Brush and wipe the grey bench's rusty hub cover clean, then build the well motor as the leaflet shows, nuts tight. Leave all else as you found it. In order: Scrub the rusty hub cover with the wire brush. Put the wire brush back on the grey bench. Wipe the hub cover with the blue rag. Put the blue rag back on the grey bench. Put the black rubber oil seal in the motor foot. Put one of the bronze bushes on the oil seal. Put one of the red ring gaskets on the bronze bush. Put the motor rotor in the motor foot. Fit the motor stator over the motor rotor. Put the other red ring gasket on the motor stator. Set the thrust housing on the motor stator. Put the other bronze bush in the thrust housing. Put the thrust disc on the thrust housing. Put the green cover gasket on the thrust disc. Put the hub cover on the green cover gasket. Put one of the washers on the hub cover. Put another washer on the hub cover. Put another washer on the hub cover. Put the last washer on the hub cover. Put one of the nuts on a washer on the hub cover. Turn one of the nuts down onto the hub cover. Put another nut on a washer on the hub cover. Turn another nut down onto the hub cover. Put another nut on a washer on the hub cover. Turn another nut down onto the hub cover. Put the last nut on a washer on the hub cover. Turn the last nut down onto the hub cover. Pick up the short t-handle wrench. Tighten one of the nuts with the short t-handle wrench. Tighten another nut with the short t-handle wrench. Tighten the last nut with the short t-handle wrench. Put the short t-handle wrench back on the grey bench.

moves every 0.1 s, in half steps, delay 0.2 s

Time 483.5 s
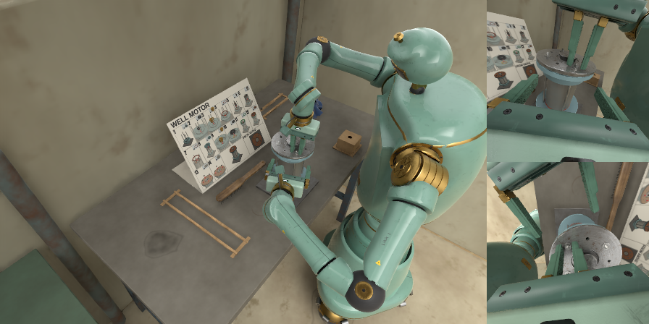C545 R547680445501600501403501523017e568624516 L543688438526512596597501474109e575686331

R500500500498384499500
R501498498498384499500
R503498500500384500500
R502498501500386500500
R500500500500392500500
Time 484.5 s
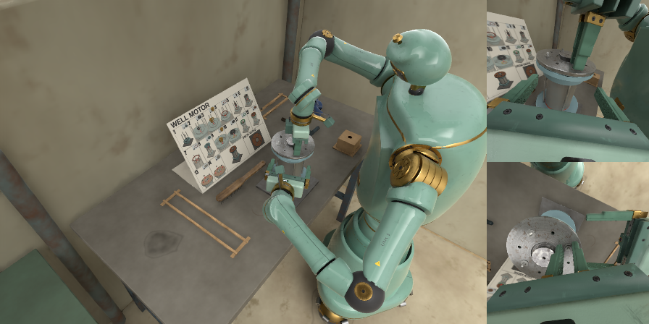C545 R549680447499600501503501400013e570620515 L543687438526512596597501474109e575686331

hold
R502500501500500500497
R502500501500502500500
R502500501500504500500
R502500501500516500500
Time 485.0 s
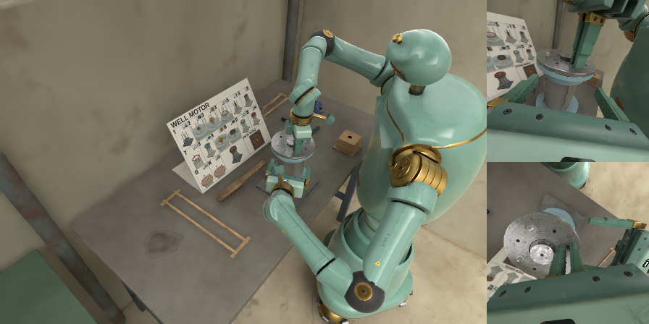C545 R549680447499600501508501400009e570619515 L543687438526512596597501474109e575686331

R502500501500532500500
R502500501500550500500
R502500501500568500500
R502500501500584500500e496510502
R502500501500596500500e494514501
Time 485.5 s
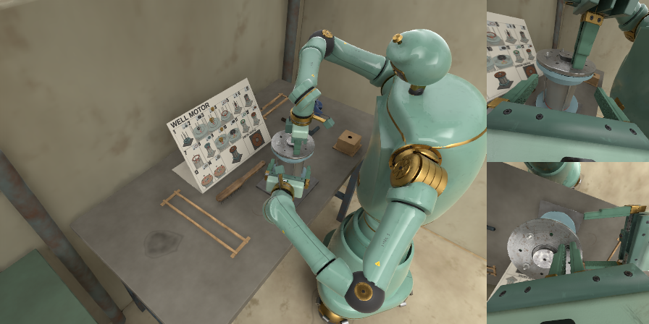C545 R549680446499600501473501404009e570620516 L543688438526512596597501474109e575686331

R502500501500602500500e494514501
R502500501500602500500e496512502
R502500501500602500500e498512503
R502500501500600500500
R503500502500592500500
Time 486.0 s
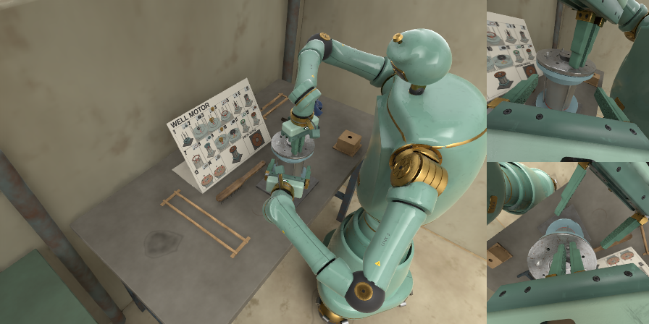C545 R548680445500600501408501460009e569623516 L543688438526512596597501474109e575686331

R503500502501580498500
R503500502501560498500
R503500502500542500500
R503500502500524500500
hold
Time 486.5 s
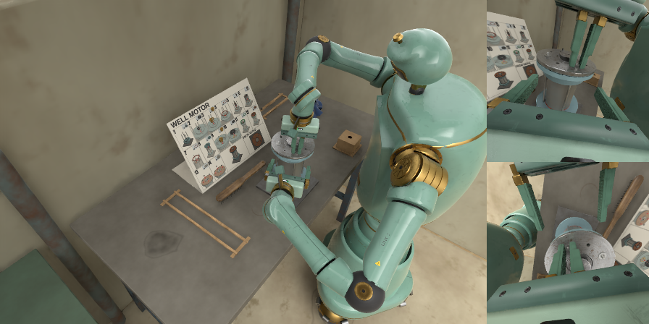C545 R547680445501600501403501523009e568625516 L543688438526512596597501474109e575686331

hold
R503500502500514500500
R503500502500530500500
R503500502501548498500
R503500502501562498500
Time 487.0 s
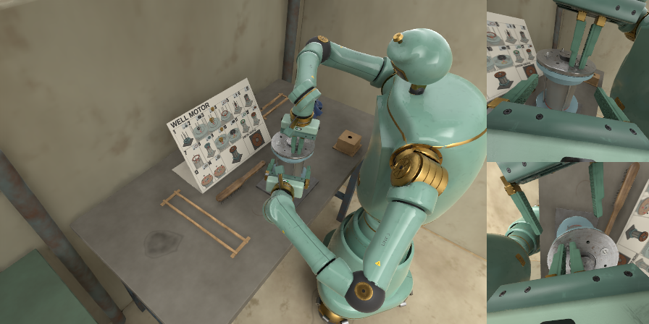C545 R547680445501600500407501537009e568626516 L543688438526512596597501474109e575686331

R503500502500576500500
R503500502500586500500e494520501
R503500502501590498500
R503500502501590498500
R503500502500588500500
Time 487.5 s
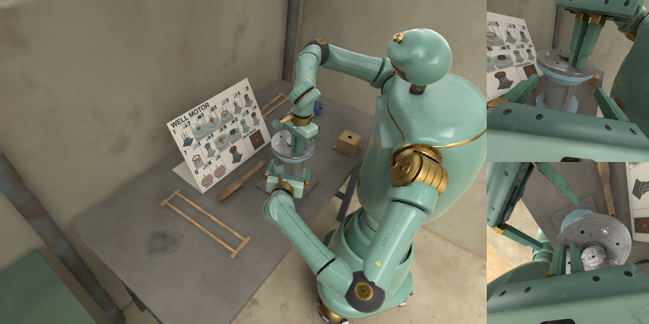C545 R546680446501600500452501588009e567629517 L543688438526512596597501474109e575686331

R504500501500588500500
R504500501501582498500
R504500501501574498500
R504500501500558500500
R504500501500540500500
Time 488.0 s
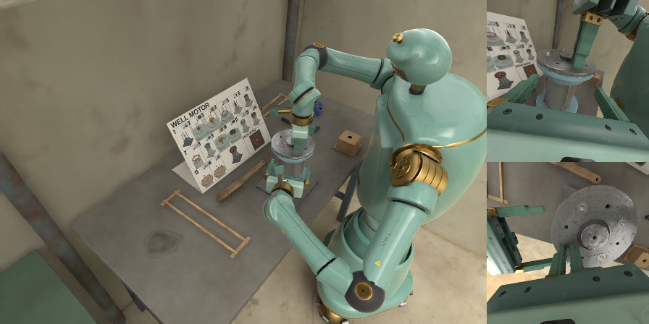C545 R546680447501600499525501597009e566632516 L543688438526512596597501474109e575686331

R504500501500522500500
hold
hold
R504500501501512498500
R504500501501530498500
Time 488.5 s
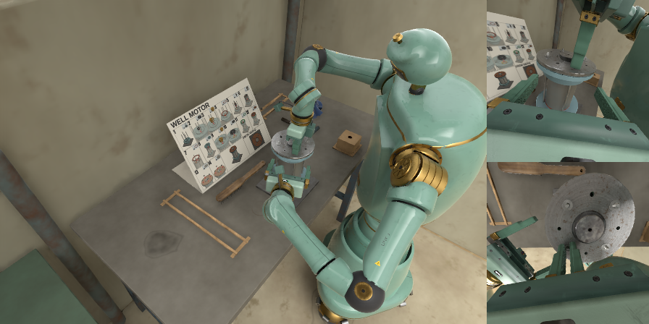C545 R546680447500600499544501590009e566633517 L543688438526512596597501474109e575686331

R503500500498548499500
R503500500498564499500
R503500500500576500500e497524498
R503500500501584498500
R503500500500588500500
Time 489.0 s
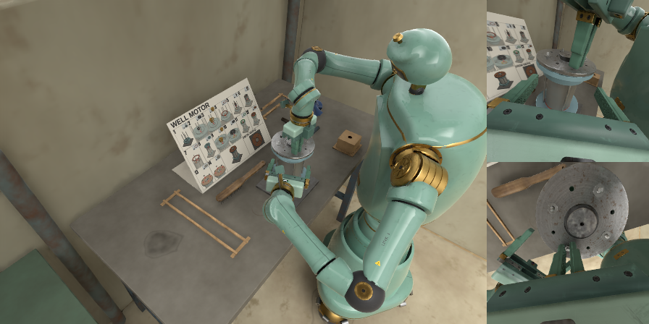C545 R546680448500600499580501560009e565636516 L543687438526512596597501474109e575686331

R503500500500590500500
R503500500500590500500
R503500500500588500500
R503500500500582500500
R503500500498572499500
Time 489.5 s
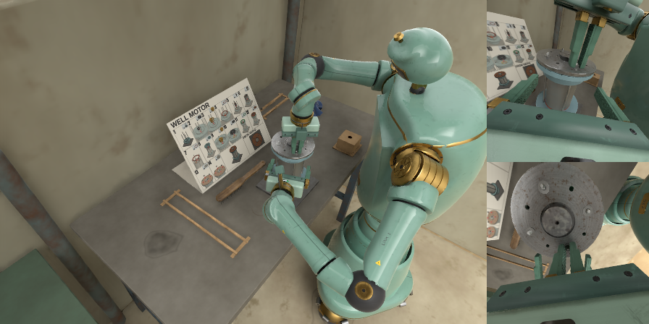C545 R548680448499600500599501484009e565641515 L543688438526512596597501474109e575685331

R503500500498558499500
R503500500500542500500
R503500500500522500500
hold
hold
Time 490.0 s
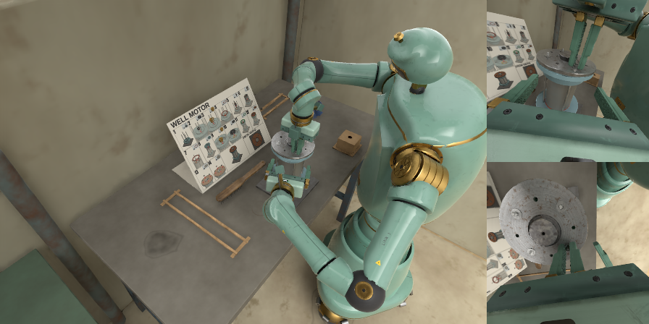C545 R548680448499600500581501442009e565644515 L543688438526512596597501474109e575685331

R503500500500500500508
hold
R500498500500496500500
R500498500500480500500
R500498500500460500500
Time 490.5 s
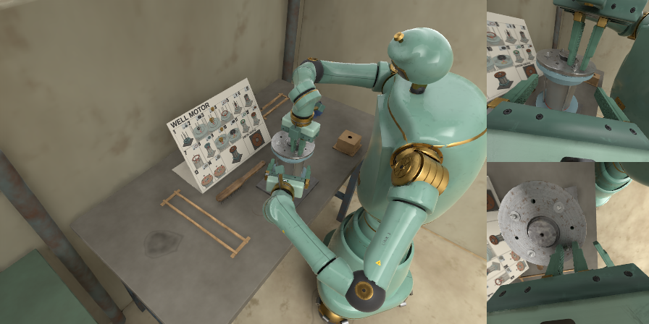C545 R549680448499600500582501442017e565644515 L543688438526512596597501474109e575685331

R502498501500434500500
R500498500500414500500e501484506
R500498500500398500500e501482506
R502500501500388500500
R502498501500384500500
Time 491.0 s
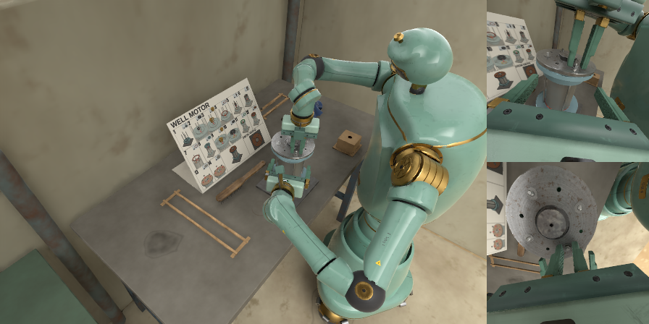C545 R547680448499600499600501501017e565641515 L543688438526512596597501474109e575686331

R502498501500384500500
R500498500498384499500
R500498500498384499500
R500500500500384500500
R503500500500386500500
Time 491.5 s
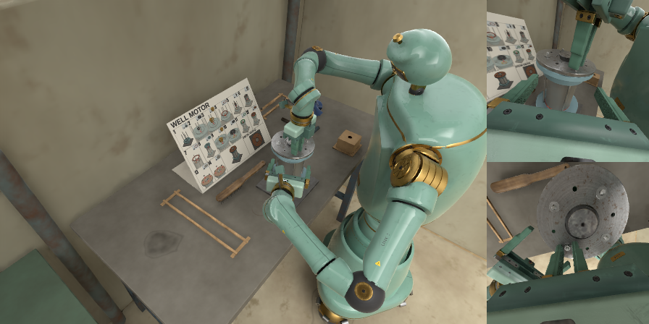C545 R546680448501600499549501587017e566633516 L543688438526512596597501474109e575686331

R503498500500384500500e504486501
R502498501500386500500
R500498500497392500500
R500500500498402499500
R500500500500422500500
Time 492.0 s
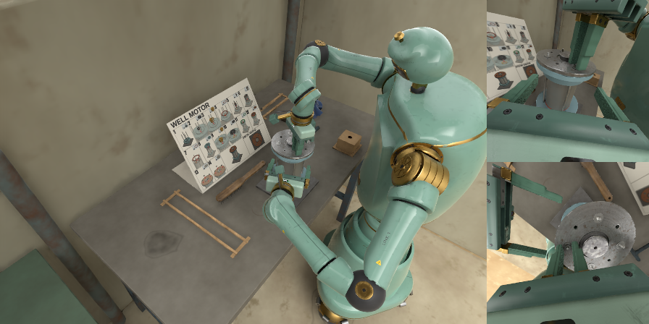C545 R546680446502600500451501587017e567628516 L543688438526512596597501474109e575685331

R502500501500444500496
R503498500500470500500
hold
R500498500500500500496
hold
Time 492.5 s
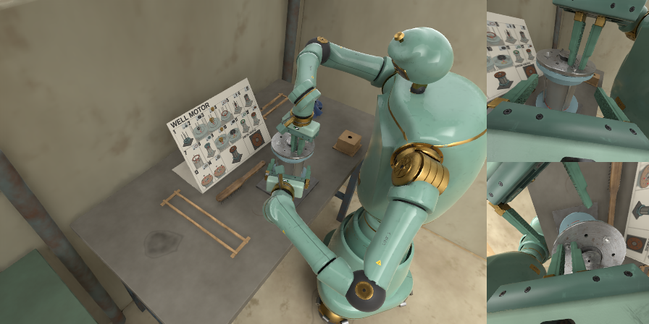C545 R547680446502600501419501558013e568626516 L543688438526512596597501474109e575685331

R502500501499500502497
hold
R502500501500500500500
R502500501501502498500
R500500500500514500500
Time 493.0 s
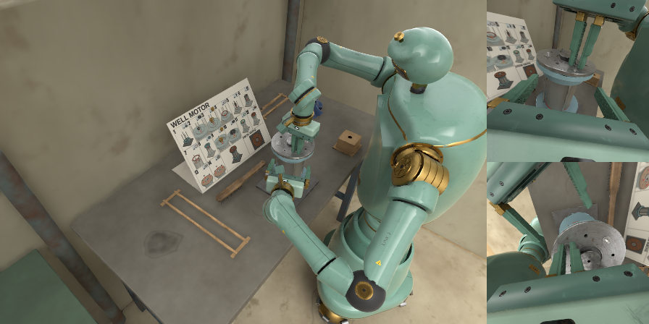C545 R547680446501600500419501558009e568626517 L543688438526512596597501474109e575685331

R500500500500530500500
R500500500500546500500
R500500500500562500500
R500500500500576500500
R502500501500588500500e494518501
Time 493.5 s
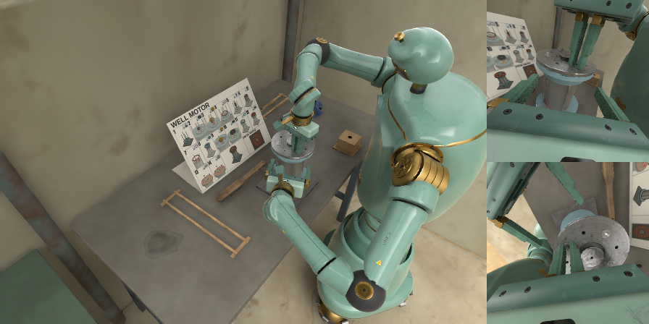C545 R546680446502600500440501580009e567627516 L543687438526512596597501474109e575685331

R500500500502592501500e494520501
R500500500500592500505
R500500500500584500500
R502500501500572500505
R502500501500556500500
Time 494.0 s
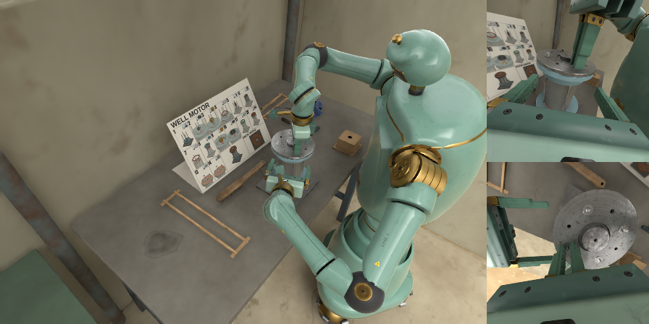C545 R546680447501600499514501599011e566632517 L543687438525512596597501474109e574686331

R502500501500538500500
R502500501500520500500
hold
hold
R502500501502508501490
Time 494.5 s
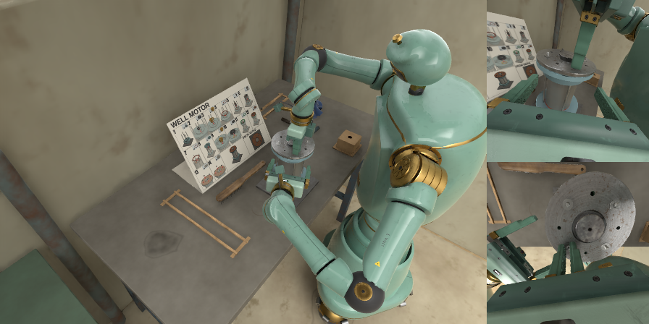C545 R546680447501600498543501590010e566633517 L543687438526512596597501474109e574686331

R502500501502516501500
R502500501501522498500
R502500501501528498500
R502500501500530500500
R502500501500530500500
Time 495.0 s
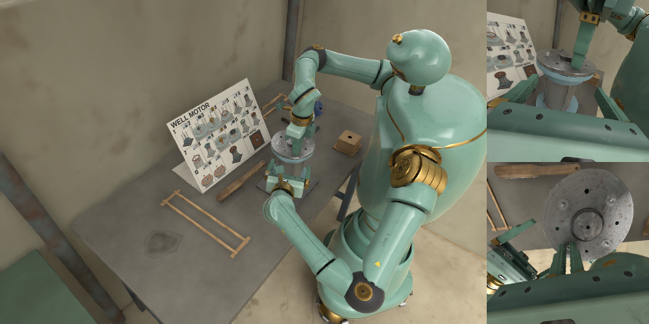C545 R546680447501600499556501583009e566634516 L543688438526512596597501474109e574686331

R500500503500526500500
R500500503500522500500
hold
R502500501500506500500
hold
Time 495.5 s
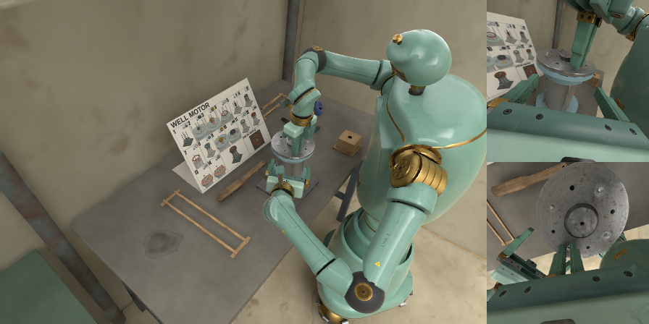C545 R546680448500600498571501571009e566635516 L543687438526512596597501474109e574686331

hold
R500500503500510500500
R500500503500518500500
R500500503500526500500
R502500501502530501500
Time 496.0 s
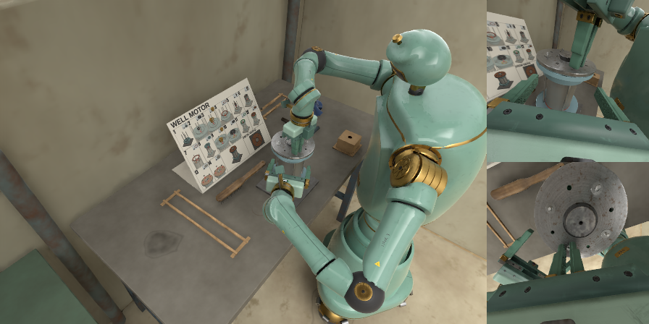C545 R546680448500600498575501566009e566635516 L543688438526512596597501474109e574686331

R502500501502534501500
R502500501500534500500e498514499
R502500501500530500500
R502500501500524500500
R502500501500514500500
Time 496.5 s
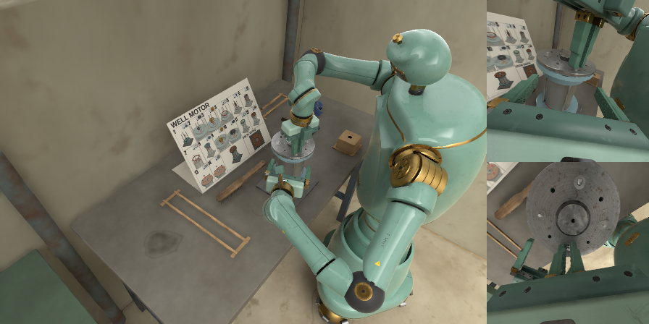C545 R547680448500600499590501543010e565637516 L543687438526512596597501474109e575686331

hold
hold
hold
R502500501500500500514
R502500501500500500507
hold
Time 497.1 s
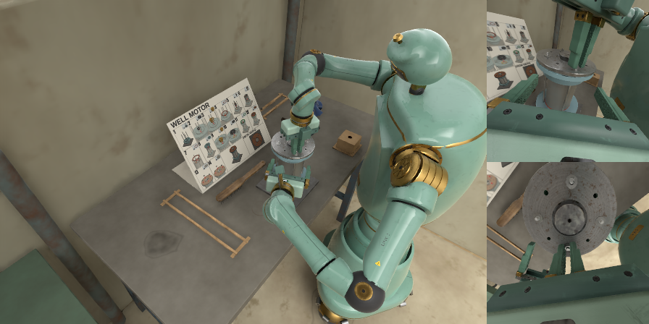C545 R547680448500600499592501538022e565638516 L543688438526512596597501474109e575686331

hold
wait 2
R503490500
R502482501
R500474503500498500500
R502470507500494500500
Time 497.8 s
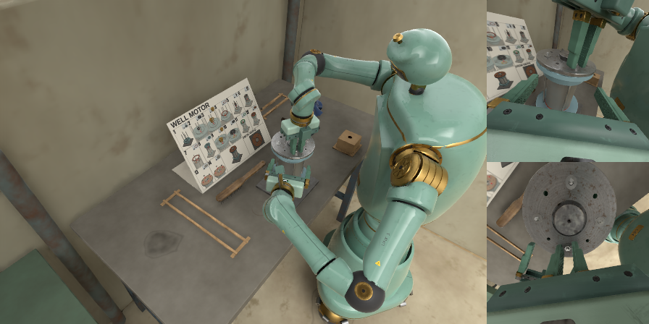C545 R547679448500600499592501538017e565637516 L543688438526512596597501474109e575686331

R506474519500484500500
R510482534500474500505
R513488544500466500500
R513490547500464500500
R513492547500462500497
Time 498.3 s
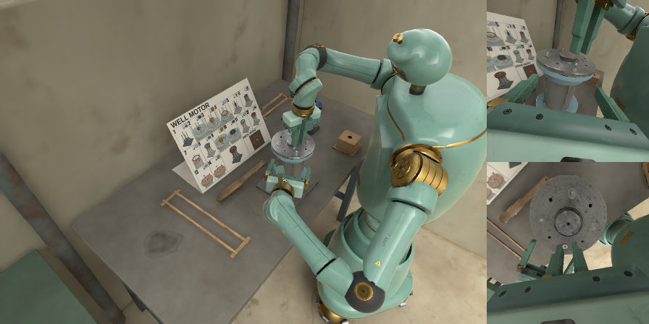C545 R548674453500600499586501550022e567632522 L543687438526512596597501474109e575686331

R513492547501462498500
R515492548501462498500
R515490548500462500500
R515492548500462500500
R513494549500462500500
